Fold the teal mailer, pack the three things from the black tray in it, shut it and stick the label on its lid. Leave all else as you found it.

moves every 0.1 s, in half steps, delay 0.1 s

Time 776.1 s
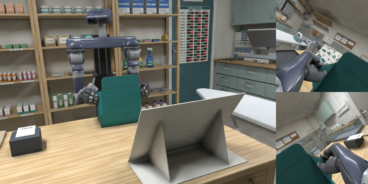C514 R443576542569516430434474429000t517541624i522556626m504552624r488548621l473550609e388609656 L501576560482516403406526522000t516459624i520445626m504448625r488452621l473452609e494609685

R529504515489528497500 L466502497491474496500
R520506521491520498500 L471504506493482496500
R510510530496508499500 L478510517495492497500
R500520539498500501500t497513495m500499500 L479520529498500499500
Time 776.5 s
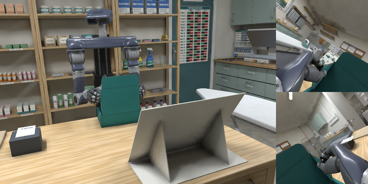C514 R446577544554509416421471446000t517541624i522557627m504552623r488548621l473550609e390609654 L497577560502509400404530501000t516460624i520444626m504448625r488452621l473452609e495608679

R498528544498498501500 L479528535498502499500
R499534542498496501500 L479536535
R499540535498496501500 L477542531499504498500
R502542529 L480546526
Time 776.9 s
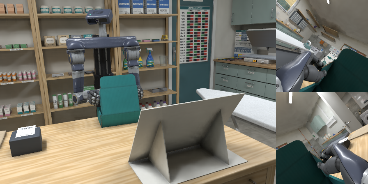C514 R443581552553506415420470448000t516541624i522557627m504552624r488548621l473550609e386609661 L494581568504506400405530498000t516460624i520444626m504448626r488452621l473452609e492609687

R504544524500498500500 L485544521500502500500
R506532515 L489532511
Lt498486495i500514495m500503498
L493508496504504499500
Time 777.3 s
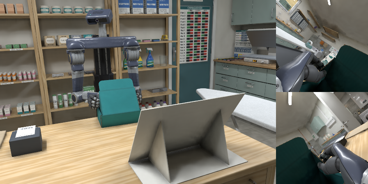C514 R442588557552504415419470449000t516540624i522557627m504552624r488548621l473550609e382609666 L492588573504504400405530497000t516460624i520444626m504448626r488452621l473452609e490609694

hold
hold
R506518507 L490518501
R503526512501496502500t499512495m500498499 L488526508t498488495i499513495
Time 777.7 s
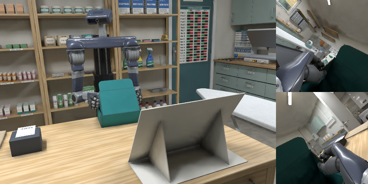C514 R442588557552504415419470449000t516540624i522557627m504552624r488548621l473550609e382609666 L492589573504504400405530498000t516460624i522444627m504448625r488452621l473452609e490609694

R503520510t500504499i499495499m500499500 L491520505502504499500t499496499i500505499m500501500
R503508503501498502500t500499500i500501500m500501500r500501500l500501500 L496506501t500501500i500499500m500499500r500499500l500499500
R502502506t500498500i500502500m500502500r500503500l500502500 L495500505t500502500i499498500m500498500r500497500l499498500
R497500513t500497500i500504500m500504500r500504500l499503500 L495498512t500503500i499497500m500496500r500496500l500496500
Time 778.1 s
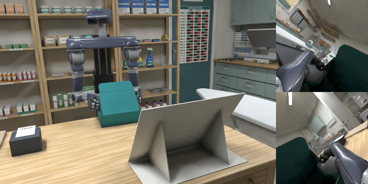C514 R441591559553503415420469448001t516540624i522558627m504553625r488548621l473550609e381609668 L492591574503504400405530498001t516461624i522443627m504447626r488452620l473451609e489609697

R487496528t500495500i500503500m500504500r500505500l500505500 L496496530t500504500i500496500m500496500r500495500l499495500
R476492542t500488500i500511499m500509500r500515501l499515500 L496492547t499512500i500489499m500489499r500484501l500486501
R468490550t499490500i499512498m500511500r500513500 L499492556i500488499m500489500l499486501
R465490545501498502500t499492500i499505498r500509500l500509500 L499490556501500498500i499494498m500491500
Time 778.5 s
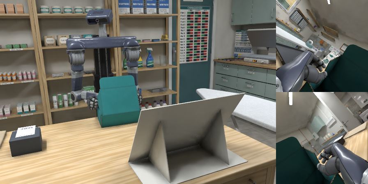C514 R439591564554504416421469448012t516534624i522564627m504559625r488555621l473557609e378608674 L491591580502505400405531500011t516466624i522437627m504442626r488445621l472445609e487608704

R463492516504488507500i499499499r499506500l500507500 L492478548507502488500i500500499r500495500l501493500
R459492488508476512500i500496500m500501501l500504500 L487462537512506476500l501495499
R457494479508470514500 L484454533517508470500i500502500
R457498481508468514500r500501500 L482454532517508470500t500504500i500498500m500496500r500496500l500495500
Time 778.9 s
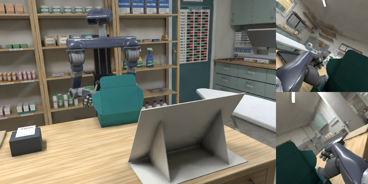C514 R431589568561510421427467440027t515527624i521569625m504567625r487567621l473569609e373604685 L490586591501510401408539504026t515474624i521432625m504433626r488433621l473432609e483605716

R465500485508474512500e490496507 L482464524512508476500t500510500i500491500m500490500r500490500l500490500
R474496489505482509500e462498483 L483474515510506483500
R480494487505484509500 L484476511508504485500
R481492484504486507500e438494465 L486478508507504488500
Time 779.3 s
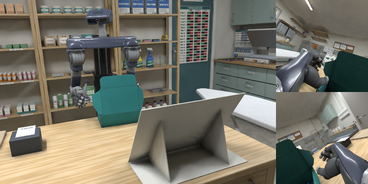C514 R424589565574520435444464425026t515526624i521568626m504567626r487568621l472570609e370603687 L486579596498522402417554514041t515481624i521425625m504425626r488424621l473423609e481602722

R489490491501492504500e471498479 L491488505504502493500
Re506502500
Re521504509 L501498504
Re521504507
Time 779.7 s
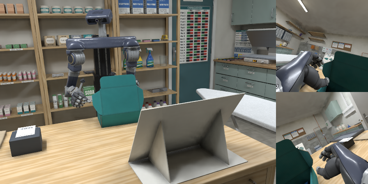C514 R421588563577524441451464421026t515526624i521568626m504567626r487568621l472570609e363602683 L483576597498525403421559517046t515484624i521423625m504423626r488423621l473421609e481602723

R500500500500500500500e518504505
Re516504506
hold
Re512502505
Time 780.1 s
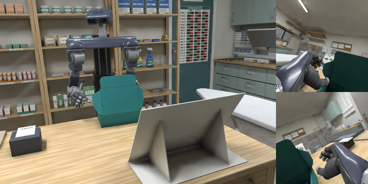C514 R421588563577523441450464421026t515526624i521568626m504567626r487568621l472570609e367603684 L484576597498525403421559517046t515484624i521423625m504423626r488423621l473421609e481602723

hold
Re514502506
hold
Re516502506
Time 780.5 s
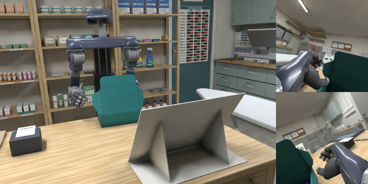C514 R421588563577523441450464421026t515526624i521568626m504567626r487568621l472570609e370603685 L484576597498525403421559517046t515484624i521423625m504423626r488423621l473421609e481602723

hold
Re518502505
Re521502507
Re521502507
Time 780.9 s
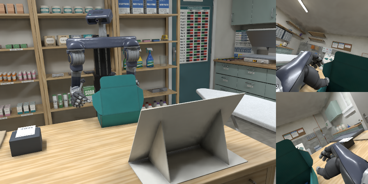C514 R421588563577524441450464421026t515526624i521568626m504567626r487568621l472570609e373604686 L484576597498525403421559517046t515484624i521423625m504423626r488423621l473421609e481602723

Re522502506
R498500501501498502500t500496501i500503500m500504500r500504500l500504500e524504504 L498498501501502498500
R492502486504488507500t500488501i500511500m500512500r500511500l500512500e514510477 L485484500507504488500
R487504468508476512500t500480500i500519500m500520500r500518500l500520500e520520445 L470466498514506477500
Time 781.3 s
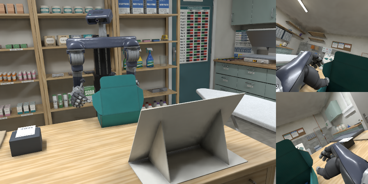C514 R421588563577524441451464421027t515526624i521568626m504568626r487569621l473570609e378604687 L483576597498526403421559518046t515484624i521423625m504423626r488423621l473421609e481602723

R490504457508468514500t500475500i500525500m500525500r500524500l500520498 L459458495517508470500e496512472
R498506455507468517500t500478500i499518500m500521500r500521500l500516496 L454460492517508470500
R507508457507470517500i499513499m500513499r500514500l500510496 L454462490517508470500
R513512457509470516500 L456462489519510470500
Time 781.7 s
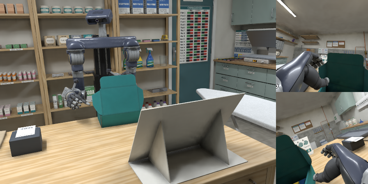C514 R420590555585535460473464411079t515500625i521594626m504594626r487594622l472593608e385609671 L475568595499537407435570529046t515484624i521423625m504423626r488423621l473421609e481605717

R514510459511468516500i500503500 L454464490519510470500
R514510461509468516500 L451468489517508470500
R514510459509470516500 L450470483518508468500
R517510456509470516500 L450472478518510468500
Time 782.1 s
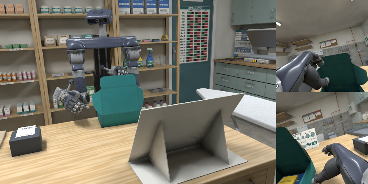C514 R423593546587547483499468405090t515494625i521599625m504599625r487600622l472599605e394608648 L465561593503549413454578543046t515484624i521423625m504423626r488422621l473421609e492609692

R517510456509468516500 L453474474519510470500
R516510460509468516500 L454476469519508472500
R519510464507470517500 L455482467517508472500
R526510466507470517500 L457488464514508475500
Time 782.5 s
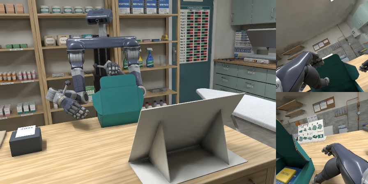C514 R427596537582557508526476406090t515494625i521599626m504599625r487600622l472599605e396601627 L455556586510560421476579557046t515484624i521423625m504423626r488422621l473421609e497602659

R533512476509470516500 L464494466508504485500
R539514489509470516500 L469496471503502495500
R544512502507470517500 L481496484
R545508512507470517500
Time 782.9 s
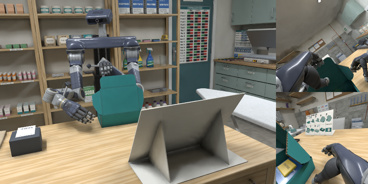C514 R433599532570565530549487414090t515494625i521599626m504599625r487600622l472599605e395591612 L446555578515565425488576563046t515484624i521423625m504423626r488422621l473421609e493595646

R542508517507470517500
R541510520509470516500
R541510520508474512500
R539510520505480509500 L501500502
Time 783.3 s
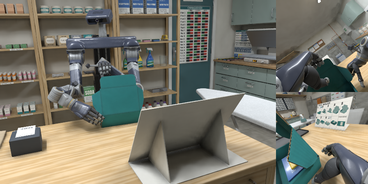C514 R441602535552570549569499428090t515494625i521599626m504599625r487600622l472599605e396582604 L446555578514564425488577563046t515484624i521423625m504423626r488422621l473421609e492594646

R525506516502488506500
R510500508
hold
hold
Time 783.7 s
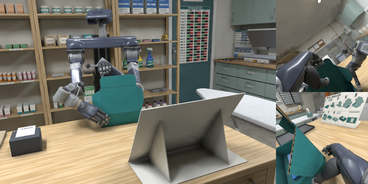C514 R446604538543572555576504435090t515494625i521599626m504599625r487600622l472599605e398579601 L446555578514564425488577563046t515484624i521423625m504423626r488422621l473421609e493595646

hold
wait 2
R503498503
hold
hold
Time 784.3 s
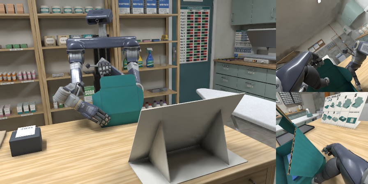C514 R447604538543572555576504435090t515494625i521599626m504599625r487600622l472599605e398579602 L446555578514564425488577563046t515484624i521423625m504423626r488422621l473421609e493595646

hold
L509478479504500501500
L516458454509498502500t500495500i500504500m500505500r500504500l499504500
L521452440511498501500i500503500m500502500
R501500504 L524456437511500501500t501485498i499507499m500504499r500504500e503450451
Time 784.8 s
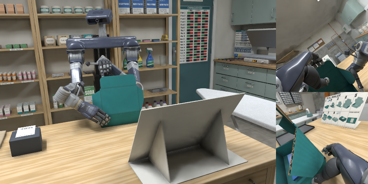C514 R447604538543572555576504435090t515494625i521599626m504599625r487600622l472599605e398579602 L447551573515567427487574566044t515483624i521424625m504424626r488423621l473422609e492590641

R502498514 L526470437511500503500t500497500i500502500l500501500
R500498523501498502500 L526486437511500503500t500490498i500506499m500505499
R498498521 L522500446t499506501i500499500m500501500
R496500516 L515512458502500499500t499500501i500503501m500503501r500504500l500505500
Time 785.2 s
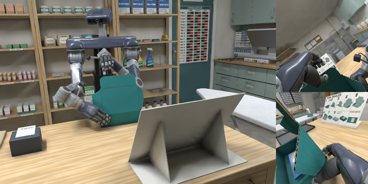C514 R447604540543572555576504435090t515494625i521599626m504599625r487600622l472599605e398581603 L452545558514574434486568572030t516474624i521429625m504428625r488427621l472425609e492581632

R499498511 L511530472t499500501i500503501m500504501l500506500
R500498506 L506542486t500493500i500508500m500508500r500508500l500509500
L503538495t500489500i500512500m500512500r500511500l500511500
L501522498t501493498i500505499m500502499r500508500l500506500
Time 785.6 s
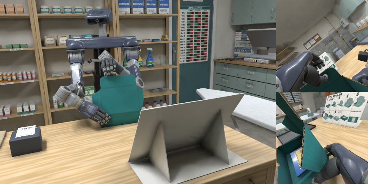C514 R446604542542572555576505436091t515494625i521600625m504599625r487600622l472599605e398583605 L455551551514575435486567573024t515473624i521433626m504433626r488431621l472431609e494583634

L502508499t500499500i500503500m500502500r500502500
Lt500499499i500503499m500501499r500504500l500503500
Ri501498500 Lt501488497i500509498m500506499r500503500
Lt500500501i500503500m500503500r500503500
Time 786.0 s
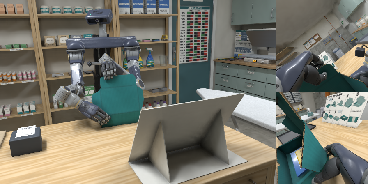C514 R446604542542572555576505436091t515494625i521600625m504599625r487600622l472599605e398583605 L455554550514574435486567573013t515467624i521440625m504438625r488439621l472438609e494585636

Lt500499502i500503501m500504501r500505500l500505500
Lt499507502i500497501m500503501l500505500
Lm500504500r500505500l500505500
Lm500505500r500505500l500504500
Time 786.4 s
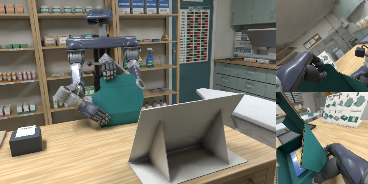C514 R446604542542572555576505436090t515494625i521599625m504599625r487600622l472599605e398583605 L455554550514574435486567573006t515465625i521444626m504443626r488444622l472443609e494585636

Lm500505500
Lt501486496i499507498m500502499r500502500
Lt503475491i499513495m500503497
Lt504467486i499517493m500505496l501502499
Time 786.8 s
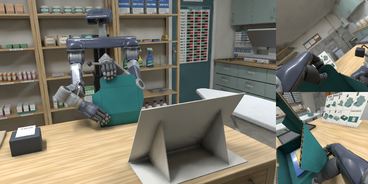C514 R446604542542572555576505436090t515494625i521599625m504599625r487600622l472599605e398583605 L455554550514574435486567573006t515467624i521442625m504448625r488449622l472447609e494585636

L499498502499500502500t504471487r501505498
Lr501506497
Lm501506497
hold
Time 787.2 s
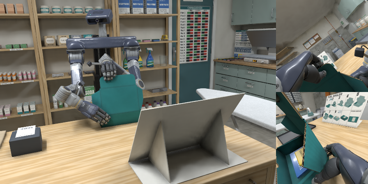C514 R446604542542572555576505436090t515494625i521599625m504599625r487600622l472599605e398583605 L455554550513575435485567573000t515461623i521447624m504448624r488449622l472446609e494585636

Lr501504498
hold
Ri500499501
L501496504
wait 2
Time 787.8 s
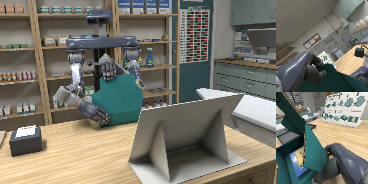C514 R446604542542572555576505436090t515494625i521599626m504599625r487600622l472599605e398583605 L455554550513575435486567573000t516461623i521447624m505448624r488449621l472446609e494585636

L496502516485498498500
L493510529472498495500
L492518531467500495500e520544550
Ri500499499 L495522526467500495500
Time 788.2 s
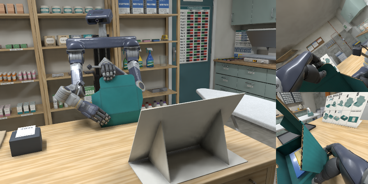C514 R446604542542572555576505436090t515494625i521599626m504599625r487600622l472599605e398583605 L454555553515565426487576564000t515461623i521447624m505448624r488449621l472446609e495589640

L497524519467498495500
L499528513468498496500
Rt500502501i500498501m500498501r500494500l500495502 L502534506470498496500
Rt500506501i500496501m500497500 L502538499474498497500t502475488i499514494l500503499
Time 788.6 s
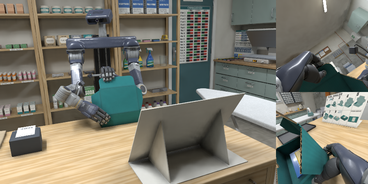C514 R446604543542572555576505436090t515494625i521600625m504599625r487599622l472599605e398583604 L452558557518543412492590543000t516460623i521446624m505447624r488448622l472445609e498597651

Rt500504501i500497501 L507544494479500498500
Rt500503501i501496501 L507548488479500498500
Rt500499500i501496501 L510546483481498499500
Ri501496501 L508540485485498498500
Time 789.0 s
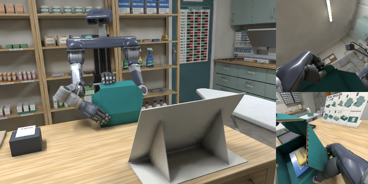C514 R446604542543572555576505435085t515498626i520601625m504596625r487594622l472594607e398582604 L453564557519525405495597525000t515459623i523447624m505447624r488448622l473448608e500601659

Rt500496498i501498500m500503500r500506500l500504499 L506528490492500500500
Ri501498501
Rt500497499
Rl500502499
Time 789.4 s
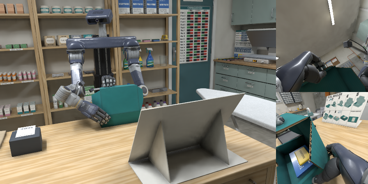C514 R446604542542572555576505435090t515495624i520602625m504599625r487599622l472598606e398583604 L453566555519519404497598518000t515460623i523448624m505447624r488448622l472448608e501601659

R500498500i502496501l500502499 L505510495t502480491i498509496m500506497r500504498
R500494492i502495501 L503506497t501493498i499503499m500502499r500502499
R493490483499500498500 L502500501t500501500i500499500m500499500r500499500l500499500
R480486481499506496500 L499490511t500502500i501498500m500498500r500498500l500498500
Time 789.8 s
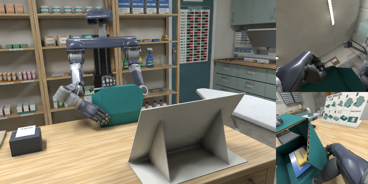C514 R446603541542572555576505436089t515494625i522599626m504599625r487600622l472600605e398582603 L453566556519519404496598519000t515462624i522448624m504447624r488448621l472448608e501601659

R468486482498512494500i500501500 L496480524t500503499i501496500m500496500r500496500l500496500
R461486486497520488500i499502500 L495478543t500504500i501496500m500495500r500496500l499495500
R458488491496528485500 L495480557501500502500t500512501i500487501m500487501r500484500l499486501
R457488493495530483500 L498490569502502514500t500516501i500482501m500487501r500481500l500480501
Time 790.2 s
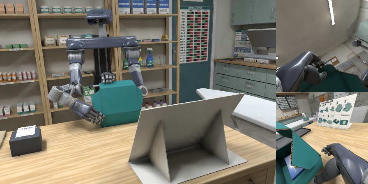C514 R439601536554569549568499427090t515494625i522599626m504599625r487600622l472600605e396582603 L452562562519520404496598520008t515465623i524443624m504442624r488443621l472443608e500603662

R459486495495530483500 L508502573504504530500i497480500m500486501
R458484499498530484500 L524512570506506536500t500508500i497490500l500489500
R457482503498530484500 L541516559504508536500i498498500l500496500
R460480513495530483500 L558514544504508536500m500498500
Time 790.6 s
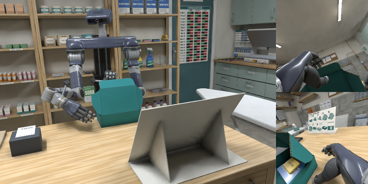C514 R430597534571562532549489413090t515494625i521599626m504599625r487600622l472600605e394590611 L454564577510527404476594524040t515480624i521423625m504427625r488425621l472424609e498608677

R465480522495530483500t500503500i500497500m500495501r500497500 L568514529504506536500
R471482529498530484500t500511500i500489500m500487501r500489500l500494503 L572518521504506536500
R474482532497528482500m500488500r500489500 L572520520503508534500
R477480537495528483500t500510499i500491499m500489499r500489500l500493503 L570520522505508534500
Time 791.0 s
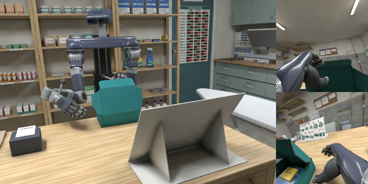C514 R423593538584553512525482405076t515501625i521592626m504591626r487593622l472597606e395599623 L468568583497531405453583528040t515481624i521425625m504426625r488425621l472423610e484608704

R478480539495530483500t500510499i500491499m500488499r500489500l500490502 L568520523506508536500e443476555
R478480541497530482500t500511500i500489500m500488500r500488500l500489502 L571522524506506536500e452476542
R482480538498528484500t500511500i500489500m500495500r500490500l500486501 L575524525504506536500e490486532
R493480535496528485500t500504500i500495500m500496500l500494500 L571520524503506534500e534498524
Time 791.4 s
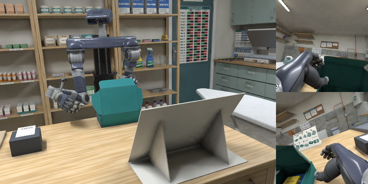C514 R418588546590542490500477403050t515513624i521580625m504577625r487579622l473585609e395606640 L483573588483532407434567535040t515481624i521425625m504426625r488425621l472423610e472603717

R503480534496526485500t500502500i500496500l500496500 L566516521505506532500
R516482529496526485500t500498500i500499500m501500500l500498500 L564516513505506532500
R526486520496526485500t500506500i500496500m500499500 L563520503505506532500
R535492515498528484500t500502500i500499500 L558522484505506532500
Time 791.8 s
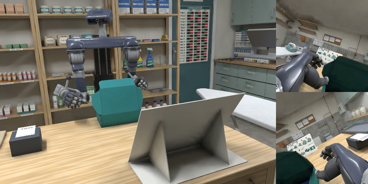C514 R419584551590531470477475406044t515516624i521575625m504575625r487575622l473578609e391609658 L497577592470528409422548540040t515481624i521425625m504426625r488425621l472423610e481603721

R539496514498530484500t501509499i500495500m500497500 L548524458505506534500
R533494514496524487500t500499500i500501500m500499500 L535522447505506532500
R517494508496510493500t500499500 L524514452503504526500
R503496503m500501500 L514506469502502516500
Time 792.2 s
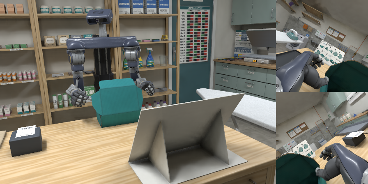C514 R426582553586521454458477412036t515521624i521572625m504573625r487575622l473577609e384609671 L506581583459523412415527546040t515481624i521425625m504426625r488425621l472423610e491606713

R499498502499500498500 L505502488
L500500500501498502500
L501498504
hold
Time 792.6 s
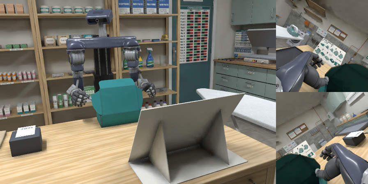C514 R426582553586520453458477412040t515519624i521574625m504574625r487575622l473577609e383609672 L507582580458521412414522546040t515481624i521425625m504426625r488425621l472423610e491608708

hold
hold
R498500501 L498500501
hold
R498498501
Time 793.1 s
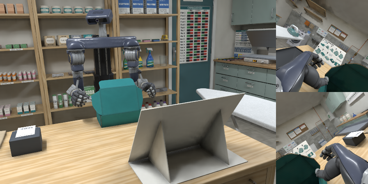C514 R426582553586520453458477412040t515519624i521574625m504574625r487575622l473577609e383609671 L507582580458521412414522546040t515481624i521425625m504426625r488425621l472423610e491608708

hold
hold
R521496486501498502500t500503500i500497500m500497500r500497500l500497500 L486498473500502500500t500497500i500503500m500503500r500503500l500503500
R540494470502494501500t500504500i500498500m500499500r500494500l500494500 L475494447500504500500t500496500i500501500m500501500r500505500l500505500
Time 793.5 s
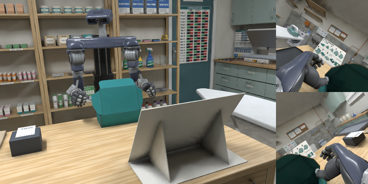C514 R427582553586520454458477412040t515519624i521574625m504574625r487575622l473577609e383609671 L507582579458521412414522546040t515481624i521425625m504426625r488425621l472423610e491608708

R543494469t500503500i500497500m500497500r500496500l500498500 L473492447t500497500i500502500m500503500r500503500l500502500
R536492480t500508500i500491500m500492500r500491500l500493500 L480490466t500492500i500508500m500508500r500508500l500507500
R525492491t500511500i500488500m500488500r500488500l500489500 L484490481t500489500i500511500m500512500r500512500l500512500
R516492498t500511500i500488500m500488500r500494500l500489500 L489492491t500489500i500511500m500512500
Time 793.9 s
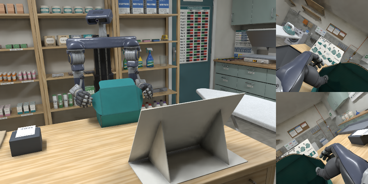C514 R436581547587521456461478411027t515526624i521568626m504568625r487567622l473571609e388610663 L501580569457521412415522548028t515474624i521431625m504432625r488432622l472429610e487609696

R508494500t500503500i500494500m500495500r500494499l500494500 Lt500499500i500501500m500501500r500504500l501505499
R502498499t500503500i500497500m500496500l500497500 Lt501493498i500504499m500502499r500502500l501503500
Rt500502499i500498499m500499499r500497500 L500500500t500500499i500501500m500501500l500501500
Rt501507498i500496498m500498499r500494500l500494500 Lt500494498i500504499m500504499r500504500l500504500
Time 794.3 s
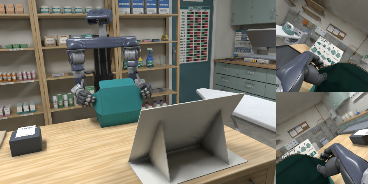C514 R437580546587521456461478411011t515533624i521559626m504559625r487559621l473562610e389610661 L501580568457521412415522548013t515466624i521438625m504438625r488440622l473438609e486609694

Rt500504500i500495500m500495500r500495500l500494500 Lt499501501i500501500m500502500
Ri500498501m500497501r500495500l500494500 Lt500499501i500504500m500504500r500505500l500506500
Ri500498501m500496501r500495500l500495500 Li500502501r500505500l500505500
Rt499503501i500501500m500495500 Lt500497501i500503501m500504501r500505500l500505500
